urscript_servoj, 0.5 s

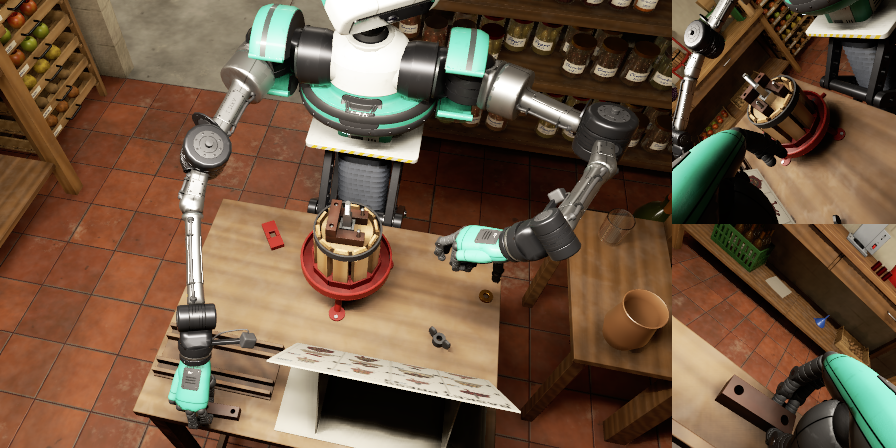R joints 86 17 -116 37 92 -32 26, 713 -191 22, 0 0 -100, 100 6 0, 17, tips 15 32 124, 24 64 125, 6 64 125, -9 41 57, -21 41 52. L joints 102 67 -88 92 130 -94 -79, 422 271 273, 0 0 -100, 33 94 0, 90, tips 15 6 124, 24 -100 125, 6 -99 125, -10 -40 66, -22 -39 60. Torso joints 308. Base. Camera 1008 140 1146, -58 -12 -81, -21 98 0
servoj([1.4931, 0.2942, -2.0226, 0.6460, 1.6047, -0.5629, 0.4559]) # right
rq_move(209) # right
set_thumb([0.015, 0.032, 0.124]) # right
set_index([0.024, 0.064, 0.125]) # right
set_middle([0.006, 0.064, 0.125]) # right
set_ring([-0.009, 0.041, 0.057]) # right
set_little([-0.021, 0.041, 0.052]) # right
servoj([1.7751, 1.1689, -1.5282, 1.6137, 2.2761, -1.6425, -1.3771]) # left
rq_move(16) # left
set_thumb([0.015, 0.006, 0.124]) # left
set_index([0.024, -0.100, 0.125]) # left
set_middle([0.006, -0.099, 0.125]) # left
set_ring([-0.010, -0.040, 0.066]) # left
set_little([-0.022, -0.039, 0.060]) # left
set_torso([0.308])
set_base([0.000, 0.000, 0.0000])

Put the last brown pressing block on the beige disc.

servoj([1.7192, 0.4985, -2.1024, 1.1131, 1.5175, -0.5751, 0.5584]) # right
rq_move(248) # right
set_thumb([0.017, 0.047, 0.119]) # right
set_index([0.023, 0.056, 0.122]) # right
set_middle([0.006, 0.058, 0.122]) # right
set_ring([-0.010, 0.042, 0.056]) # right
set_little([-0.022, 0.042, 0.051]) # right
servoj([1.7743, 1.1709, -1.5286, 1.6155, 2.2759, -1.6417, -1.3782]) # left
set_thumb([0.016, 0.006, 0.124]) # left
set_little([-0.021, -0.039, 0.060]) # left
